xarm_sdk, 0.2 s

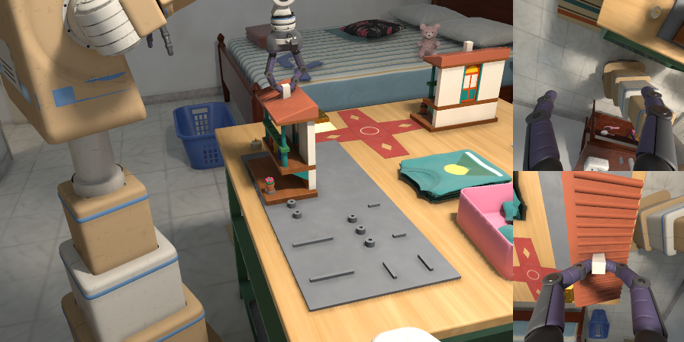R 480 -172 1059, 0 0 -100, -92 39 0, 13, tips 0 -15 145, 0 15 146. L 358 309 1109, 0 0 -100, 0 -100 0, 126, tips 0 75 146, 0 -74 147. Base. Camera -251 -1117 1457, 48 74 -47, 81 -58 -7
right.set_servo_cartesian([479.8, -171.6, 1058.9, -180.0, 0.3, -112.7])
right.set_gripper_position(88)
right.move_thumb(0.0, -14.7, 144.8)
right.move_index(0.0, 15.0, 145.7)
left.set_servo_cartesian([357.7, 309.4, 1108.7, 179.9, 0.1, 0.0])
left.set_gripper_position(850)
left.move_thumb(0.0, 74.6, 146.0)
left.move_index(0.0, -74.1, 146.5)
base.move(0.0, 0.0, 0.0)

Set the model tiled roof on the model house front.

right.set_servo_cartesian([479.5, -170.8, 1058.8, -179.9, 0.3, -112.7])
right.set_gripper_position(78)
right.move_thumb(0.0, -16.8, 144.9)
right.move_index(0.0, 16.1, 145.7)
left.set_servo_cartesian([357.7, 309.4, 1108.8, 180.0, 0.1, 0.0])
